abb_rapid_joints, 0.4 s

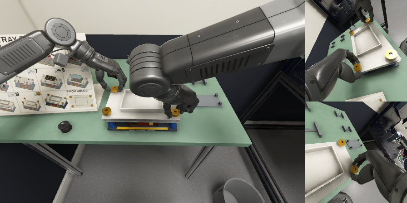R joints 140 11 -112 111 100 -97 143, 441 -67 102, 0 -1 -100, 57 -82 0, 27, tips 14 26 124, 24 68 126, 6 68 125, -10 43 56, -22 41 51. L joints 106 44 -82 84 115 -74 -40, 558 160 102, -1 1 -100, -19 98 1, 28, tips 16 -27 124, 24 -69 126, 7 -70 125, -10 -43 56, -22 -42 51. Torso joints 163. Base. Head 1 35. Camera 180 2 421, 69 1 -72, 1 -100 0
T_ROB_R: MoveAbsJ [139.6,11.4,-112.5,110.8,100.2,-96.7,143.3], vmax, fine, tool0;
T_ROB_R: g_MoveTo 27.1;
T_ROB_R: Set_thumb [14.0,25.6,124.2];
T_ROB_R: Set_index [24.3,67.7,125.9];
T_ROB_R: Set_middle [5.9,67.6,125.4];
T_ROB_R: Set_ring [-10.2,43.1,56.0];
T_ROB_R: Set_little [-21.7,41.3,51.1];
T_ROB_L: MoveAbsJ [106.1,44.3,-81.5,83.8,115.5,-73.8,-40.1], vmax, fine, tool0;
T_ROB_L: g_MoveTo 27.6;
T_ROB_L: Set_thumb [15.8,-26.6,123.6];
T_ROB_L: Set_index [23.9,-68.8,126.0];
T_ROB_L: Set_middle [6.6,-69.6,125.4];
T_ROB_L: Set_ring [-10.0,-42.6,55.7];
T_ROB_L: Set_little [-22.0,-41.9,50.6];
Set_torso [162.5];
Set_base [0.0,0.0,0.0];
Set_head [0.7,34.9];

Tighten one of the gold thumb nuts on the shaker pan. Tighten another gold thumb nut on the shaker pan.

T_ROB_R: MoveAbsJ [138.0,26.3,-109.0,125.3,80.4,-81.0,108.4], vmax, fine, tool0;
T_ROB_R: g_MoveTo 32.9;
T_ROB_R: Set_thumb [14.1,22.2,124.3];
T_ROB_R: Set_index [24.2,71.8,125.8];
T_ROB_R: Set_middle [5.9,69.9,125.4];
T_ROB_R: Set_ring [-10.2,42.1,58.0];
T_ROB_R: Set_little [-21.7,40.3,53.1];
T_ROB_L: MoveAbsJ [112.9,49.9,-89.6,103.5,86.2,-62.9,22.1], vmax, fine, tool0;
T_ROB_L: g_MoveTo 29.3;
T_ROB_L: Set_thumb [15.1,-25.2,123.7];
T_ROB_L: Set_index [24.0,-68.6,125.7];
T_ROB_L: Set_middle [6.6,-70.6,125.2];
T_ROB_L: Set_ring [-10.5,-42.1,56.3];
T_ROB_L: Set_little [-21.6,-42.0,50.4];
